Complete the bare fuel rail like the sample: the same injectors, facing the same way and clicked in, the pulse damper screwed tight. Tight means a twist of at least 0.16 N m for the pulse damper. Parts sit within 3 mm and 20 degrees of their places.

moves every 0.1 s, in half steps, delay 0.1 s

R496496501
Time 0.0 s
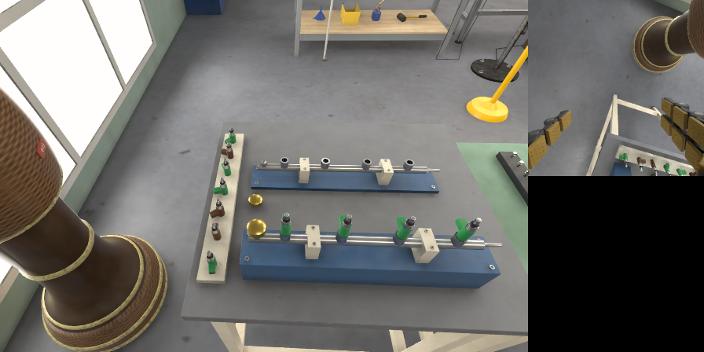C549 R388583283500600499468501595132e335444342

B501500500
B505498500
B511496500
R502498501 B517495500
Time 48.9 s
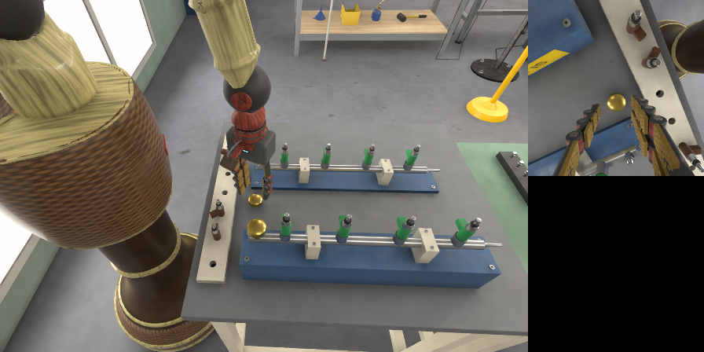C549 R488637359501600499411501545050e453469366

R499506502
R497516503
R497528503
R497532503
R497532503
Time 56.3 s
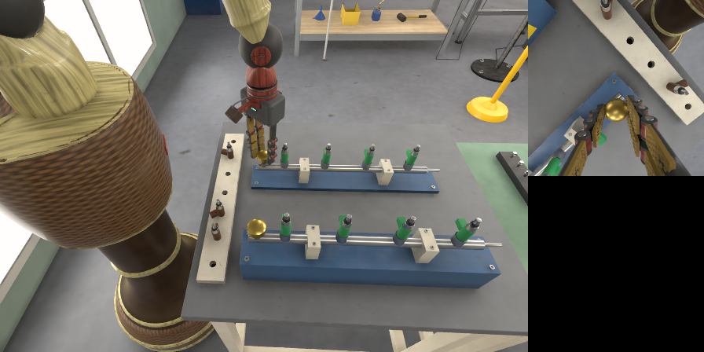C549 R494629381501600499436501577034e451464381

R496500499500624500500
R496500499500624500500
R496500499500626500500
R496500501500626500500
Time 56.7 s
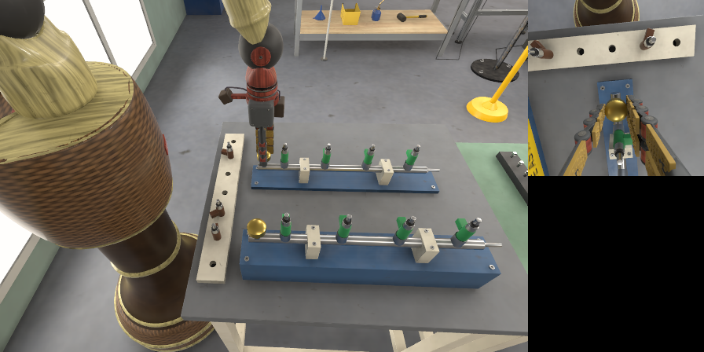C549 R493629380500600499531501595034e451464380

R496498501500626500500
R496498501500626500500
R496498501500626500500
R496498501500624500500
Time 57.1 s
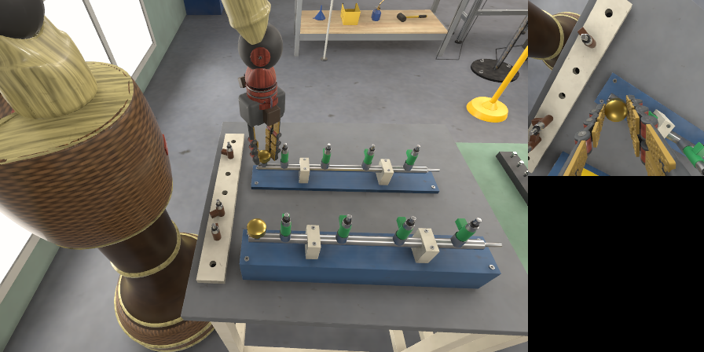C549 R492629380499600500594501534034e451464380

R497496503500624500500
R499494502500624500500
R499492502500624500500
R498490501500626500500
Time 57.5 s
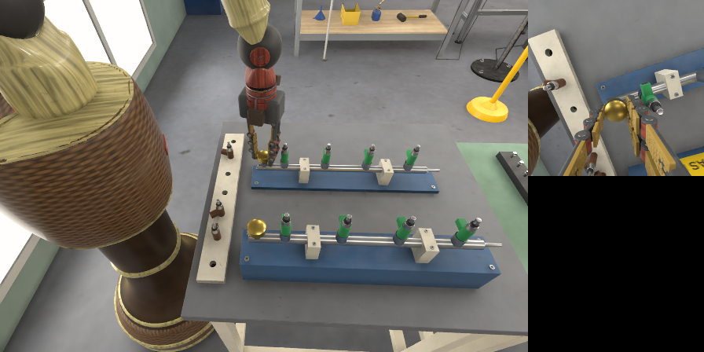C549 R492629381499600500591501458034e451464380

R498490501500626500500
R500488500500616500500
R500488500500574500500
hold
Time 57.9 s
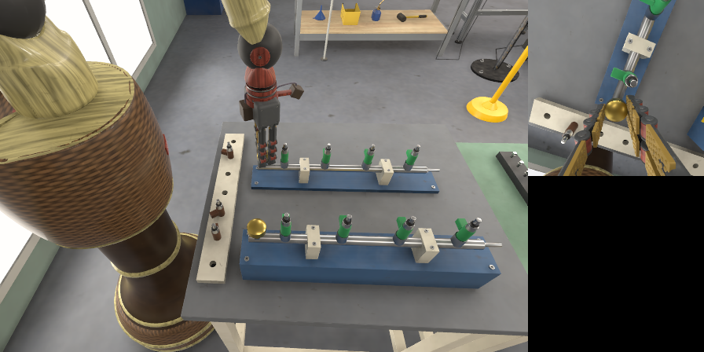C549 R492629382499600501526501403034e451464381

hold
hold
R500488500501500498514
R500488500501500498509
hold
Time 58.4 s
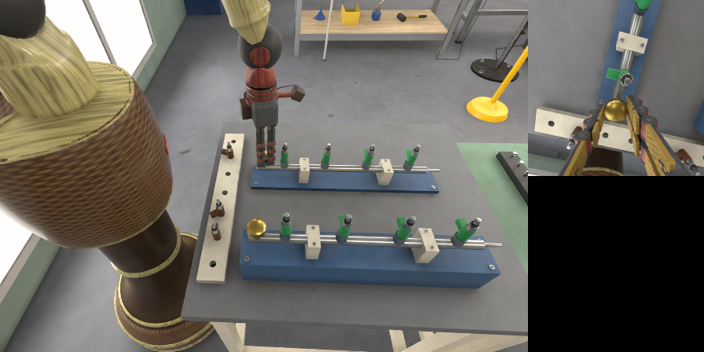C549 R492629382500600501524501403034e451464380

R500488500500500500500
hold
hold
hold
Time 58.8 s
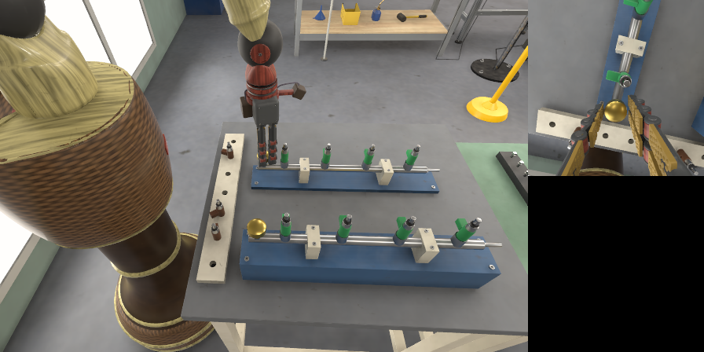C549 R493628382500600501524501403043e450463380

hold
R498498499500474500500
R496498501500426500500
R496498501500390500500
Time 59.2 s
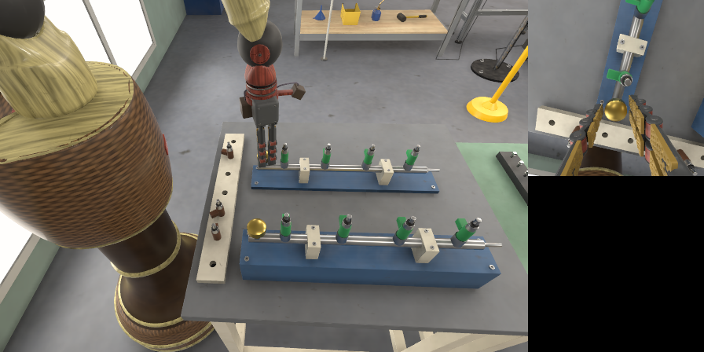C549 R492628382500600501536501407043e450463380

R496498499500378500500
R498498499500376500500
R498498499500376500500
R498498501500376500500
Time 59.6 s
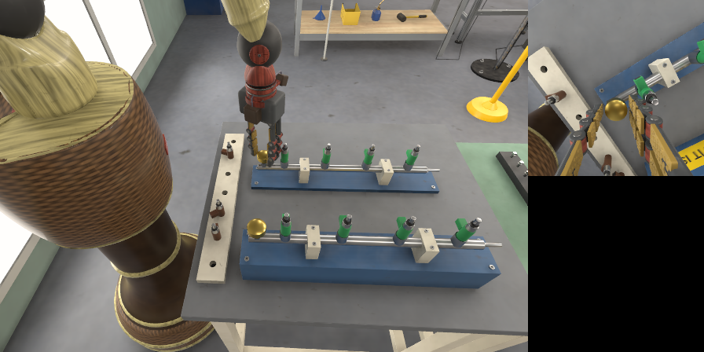C549 R492628381499600500595501469043e450464380

R498498501500376500500
R498498501500376500500
R496498499500376500500
R496498499500376500500
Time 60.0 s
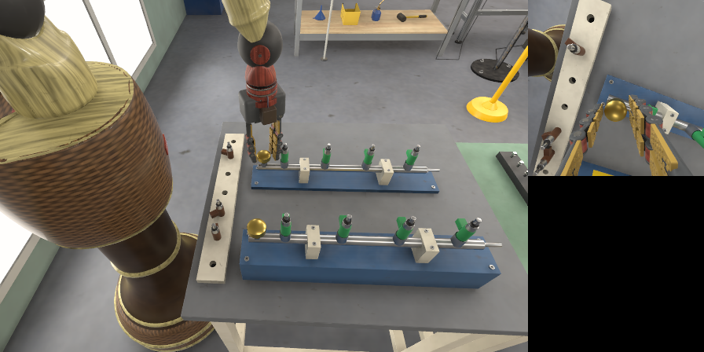C549 R492629381499600500589501545043e450464380

R498498499500376500500
R498498501500376500500
R498498501500376500500
R498498499500376500500
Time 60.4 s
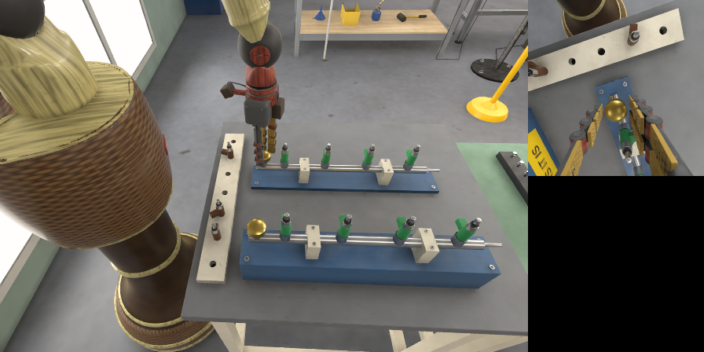C549 R493629380500600499520501598043e451464380

R498498499500376500500
R498498499500376500500
R498498501500376500500
R498498501500376500500
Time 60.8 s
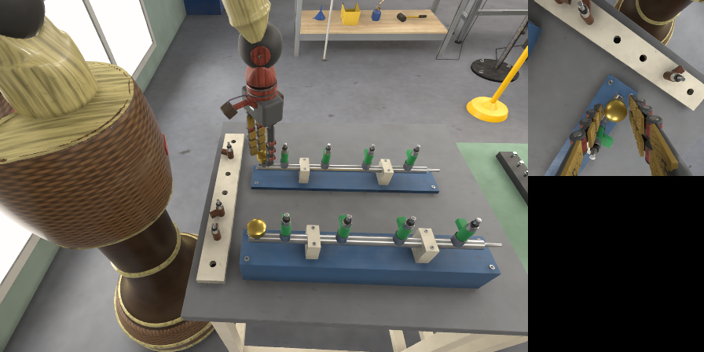C549 R493629381500600499428501569043e451464381

R498498501499376498500
R498498499499376498500
R498498499500376500500
R498498499500378500500
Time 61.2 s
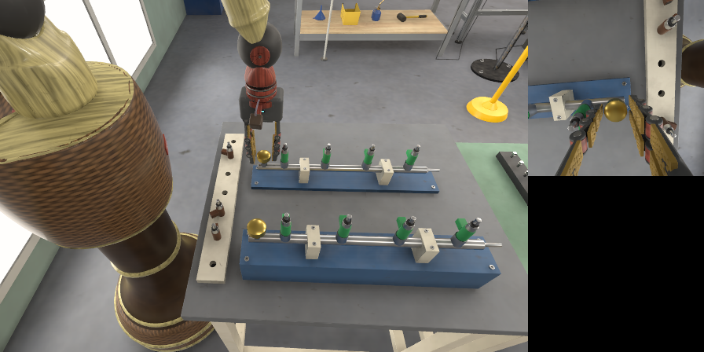C549 R493629381501600500401501486043e451464381

R500498500500378500500
R498498501500376500500
R498498501500376500500
R498498499500402500483
